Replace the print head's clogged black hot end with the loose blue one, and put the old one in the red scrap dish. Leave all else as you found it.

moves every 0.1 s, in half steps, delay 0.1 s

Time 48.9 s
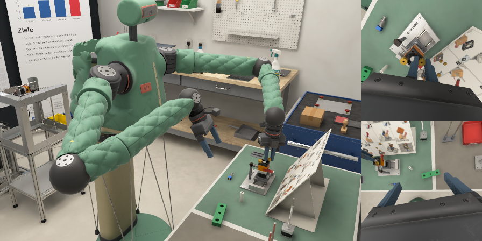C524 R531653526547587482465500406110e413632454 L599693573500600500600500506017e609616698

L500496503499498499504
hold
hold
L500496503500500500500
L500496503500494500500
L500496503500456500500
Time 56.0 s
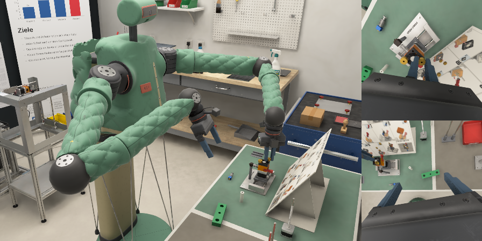C524 R531653526547587483465500406110e413632454 L599693573500600500600500506017e609615697

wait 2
L500498503500454500500
L500498503500408500500
L500498503500392500500
L500498503499392501500
L498498504499390501500e499512493
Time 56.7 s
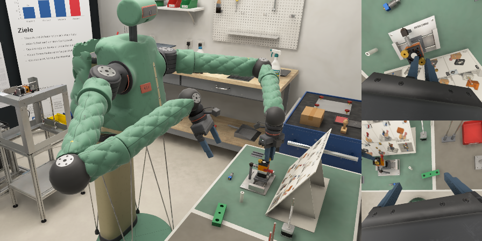C524 R531653526547587483465500406110e413632454 L600693573500600500583500556017e609617698

L497498503500386500500
L499498501500386500500
L499498501500388500500
L500498503499388501500
L500498503497390500500
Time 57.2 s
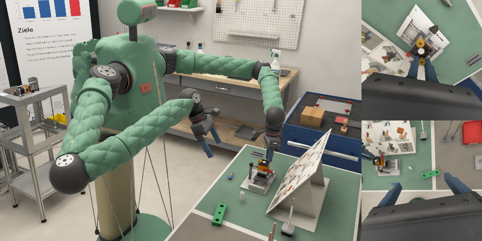C524 R531653526547587483465500406110e413632454 L600693573500600500493500600017e608620698

L500498503499388499500e499514493
L499498501500388500500
L499498501500390500500
L499498501497388500500
L500498503497388500500e497516494
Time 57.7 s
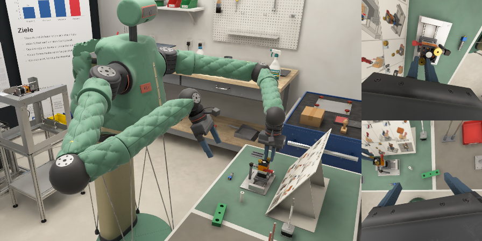C524 R531653526547587483465500406110e413632454 L600693573500600500410500545017e608624698

L500498503500390500500
L499498501500388500500
L499498501500386500500
L498496504500388500500
L500496503500388500500e497518494
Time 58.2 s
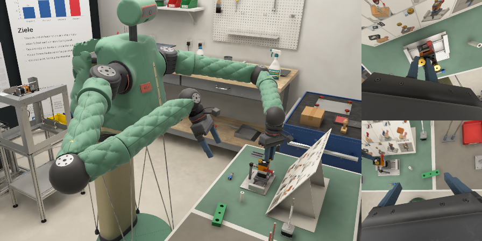C524 R531653526547587483465500406110e413632454 L599693573500600500416500446017e607628699

L500498503500388500500
L500498503500388500500
L498498504499388499500e497516494
L500496503499390499500
L500496503500390500500
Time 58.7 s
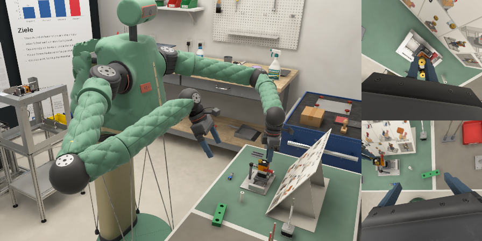C524 R531653526547587483465500406110e413632454 L599693573500600500506500400017e607632699

L500498503500390503500
L500498503500390500500
L500496503500396500500
L497490503500436500500e499508490
L498484504
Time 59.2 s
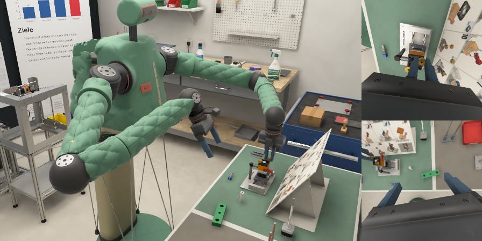C524 R531653526547587483465500406110e413632454 L600693573500600500587500451017e605638700

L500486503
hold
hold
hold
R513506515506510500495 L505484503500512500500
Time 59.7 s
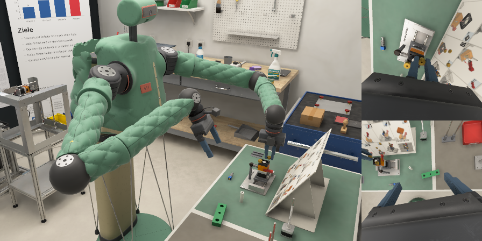C524 R531653526547587482465500406110e413632454 L600691573500600500592500461017e606636699

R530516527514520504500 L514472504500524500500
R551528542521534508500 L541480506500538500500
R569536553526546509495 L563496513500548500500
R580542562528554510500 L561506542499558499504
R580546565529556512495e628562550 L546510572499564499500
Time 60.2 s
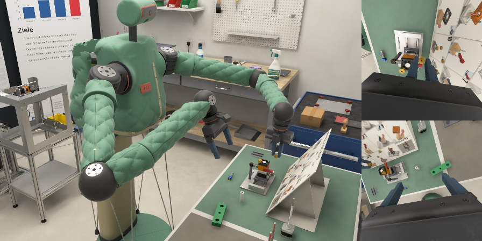C524 R543661535538592486439513422100e433641458 L609688575500600500575500434012e606633701

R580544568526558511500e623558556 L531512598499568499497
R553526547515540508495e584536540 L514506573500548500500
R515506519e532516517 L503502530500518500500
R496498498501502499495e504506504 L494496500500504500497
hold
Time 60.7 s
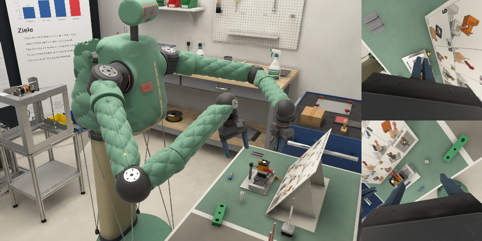C524 R557669546526596489416517449085e456652468 L616691590500600499543499410000e605631716

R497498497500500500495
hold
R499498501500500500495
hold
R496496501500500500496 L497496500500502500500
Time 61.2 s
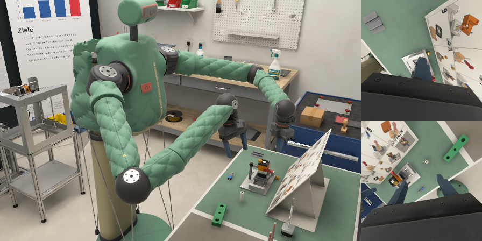C524 R557669546526596490416518449075e456652468 L616691590500600500543500410000e605631717

L496498498500518500500
L496500496500538500507
L497502494497564500500
L498502491497586500509
L499504493497598500500
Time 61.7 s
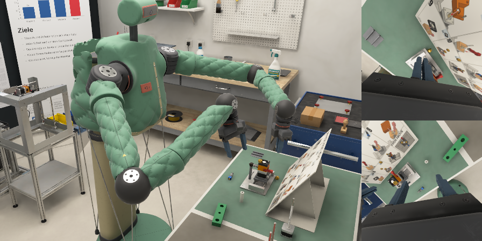C524 R557669546526596490416518449071e456652468 L615692589499600499508499400008e605631716

L498504491497600500503e504496480
L498506491496602501500e504496480
L498506491496600501503e504498480
L500504492496600498500
L499502490495600497503
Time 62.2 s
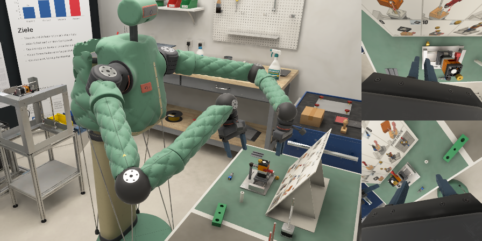C524 R557669546526596490416517449071e456652468 L615694587497600497425496434014e605629714

L498504491493600498500
L496506493493600498503
L498506491493600498500
L499504490493602498503e504496478
L499504490493602495500
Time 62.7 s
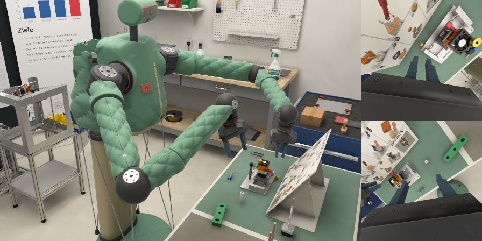C524 R557669546526596490416518449071e456652468 L616696584495600495403496523023e606629713

L498504491493598495503
L496506493492602497500
L498504491492602497503
L499506493490600495500
L499506493490600495503
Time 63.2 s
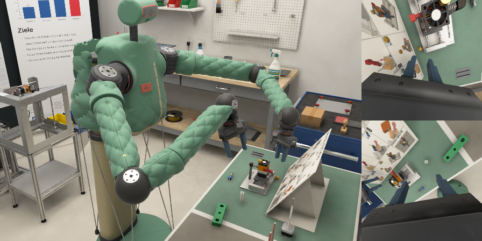C524 R557669546526596490416518449071e456652468 L616698582493600493461503592029e606628711

L499506496490602495500e502500485
L497508494489598494500
L499522493490582495500
L498538491493560495500
L497548494497534497500
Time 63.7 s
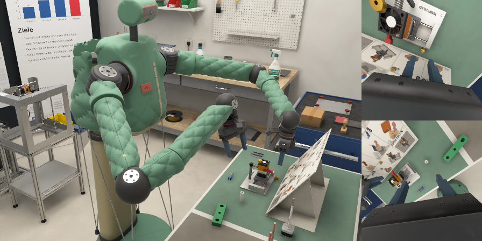C524 R557669546526596490416518449071e456652468 L616703580491599491543512590032e606628709

L499548499499512499503
L499528499
hold
L496498501
hold
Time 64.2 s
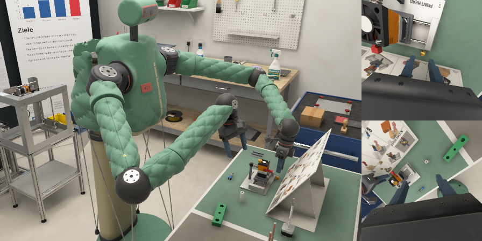C524 R557669546526596490416518449071e456652468 L616711579491599491552512585035e606633708

hold
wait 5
L497496500
L496496498
hold
hold
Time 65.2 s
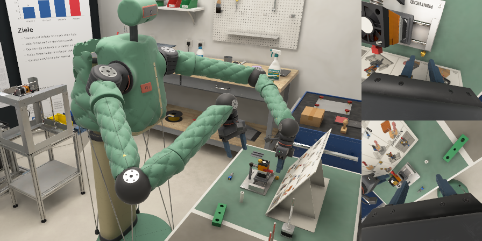C524 R557669546526596490416518449071e456652468 L616711579491599491552512585035e606633708

hold
L497514500
L496530498
L495534497
L496526498
L497522500
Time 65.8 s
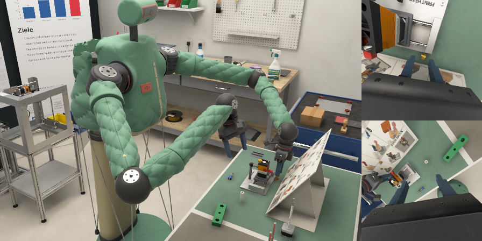C524 R557669546526596490416518449071e456652468 L615717578491599491552512585035e605635706

L496518501
L494514500
L496512498
hold
L497500500
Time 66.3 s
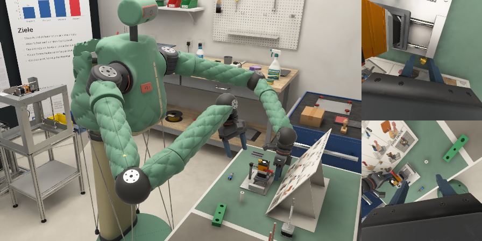C524 R557669546526596490416518449071e456652468 L615722578491599491552512585035e605638706

L497496500500500500495
R499498501
hold
L499498501500500500495
hold
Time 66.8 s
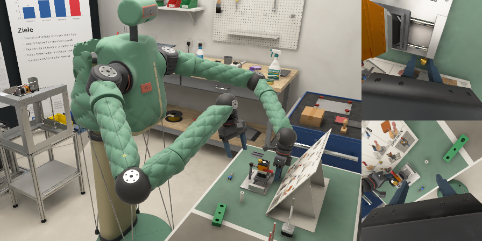C524 R557669546526596490416518449071e456652468 L615723578491599491552512585030e605638705

L499498501500500500495
hold
L497496500500500500495
hold
L497496500500500500495
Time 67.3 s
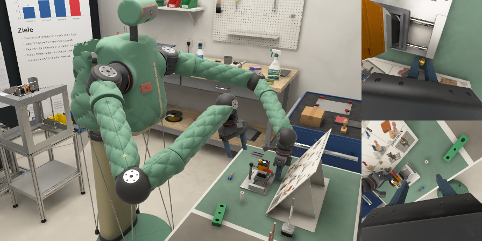C524 R557669546526596490416518449071e456652468 L615723578490599491552512585015e605638705

hold
L499498501500500500496
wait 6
L500476503
L501456504
L503446506
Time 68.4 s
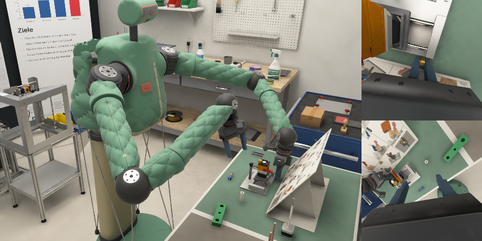C524 R557669546526596490416518449071e456652468 L615721578490599491552512585013e605638706

L502448514501498499500e506474500
L502462536503484500500
L497478559505468503500
L494494589508452503500
L493500609511442503500
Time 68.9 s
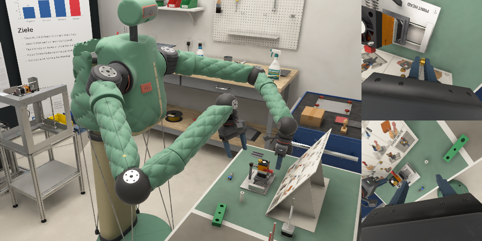C524 R557669546526596490416518449071e456652468 L615711586491599492541511591013e605631714

L491510613511440503500
L491516604511442503500
L494530580510450502500
L495540558507458502500
L495536534506474500500
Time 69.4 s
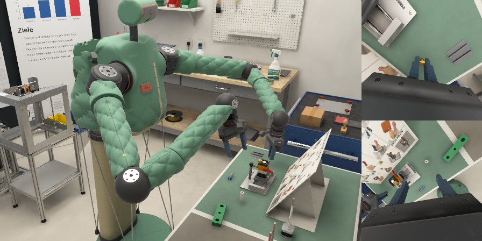C524 R557669546526596489416517449071e456652468 L614715613491600497489502599013e599631736

L498524515503488500500
L497516505501496499500
L497512500499498499515
L497506500500500500500
hold
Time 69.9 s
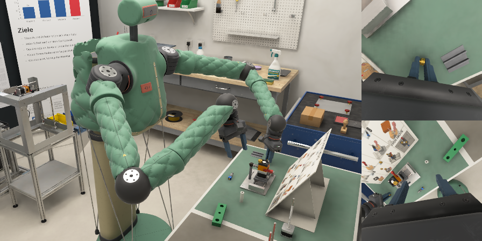C524 R557669546526596490416517449071e456652468 L614723617491600498476500597013e597634739

hold
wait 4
L496496498
hold
hold
hold
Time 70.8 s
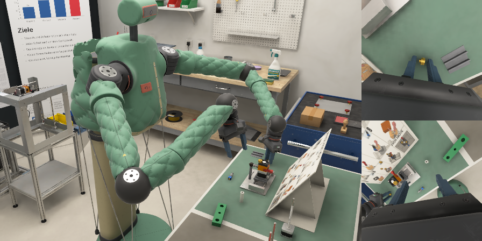C524 R557669546526596490416517449071e456652468 L614723617491600498476500597028e597634739

L499476499
L497458500499498499500e504484496
L496460501495486497500
L496478504490472498503
L497488505482452498500
L497492503475436499505
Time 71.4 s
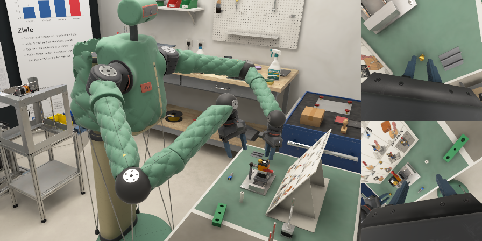C524 R557669546526596490416518449071e456652468 L613716618493600494467504594028e596631743

L498494504472430501500
L497496505468428507500
L497494505464426511500e469510552
L497494505464428514505
L497494505462430518500
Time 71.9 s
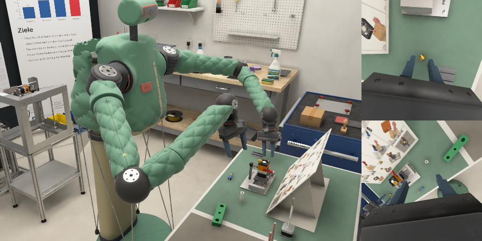C524 R557669546526596490416517449071e456652468 L613715619503594465417521551033e588634759

L497494505461432522500
L497492505462438526500
L496492504463446525500
L497494505472460520500
L497494503481474515503
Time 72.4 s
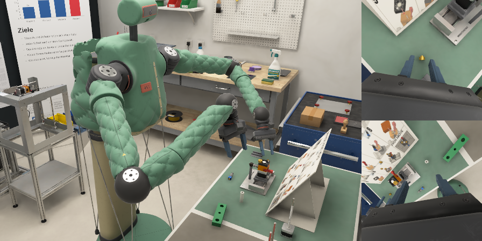C524 R557669546526596490416517449071e456652468 L613714621513579440401508489038e578636772

L497494500490488507500
L496498498497496503500
hold
hold
L497496500
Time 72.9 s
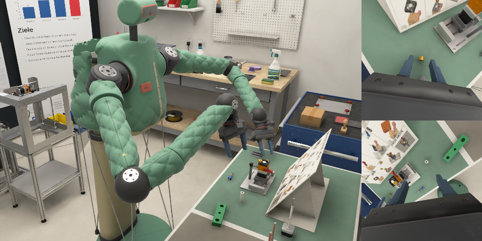C524 R557669546526596490416517449071e456652468 L613714621515575435403500476041e576637775

hold
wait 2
L497510494499500499497e509510484
L498524489e513516478
L498528489
L499524490
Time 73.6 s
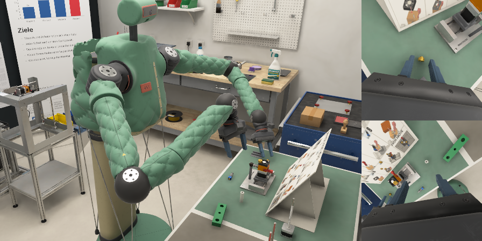C524 R557669546526596490416517449071e456652468 L613718620516574435403500477038e577638773

L498518489
L498514489
L497506494501500499497
L499500499501500499497
L497496500500500500500
